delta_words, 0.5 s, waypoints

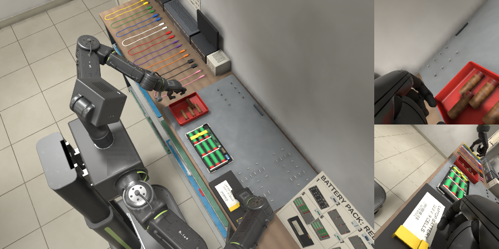R 114 1303 423, -2 100 4, -48 -4 87, 15, tips 14 20 90, 14 59 91, 5 36 63, -8 34 55, -18 33 50. L -135 1269 936, 10 99 4, -92 10 -39, 13, tips 14 -21 90, 14 -57 92, 5 -36 62, -9 -34 55, -18 -32 50. Base. Camera 1370, -6 85 52, 100 7 0

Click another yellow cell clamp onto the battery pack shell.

R right 2 down 32 away 2 tipaway 0 open 1t500500500i500500500m500500500r500500500l500500500 L right 0 tipaway 0 close 1t500500500i500500500m500500500l500500500 B500500500
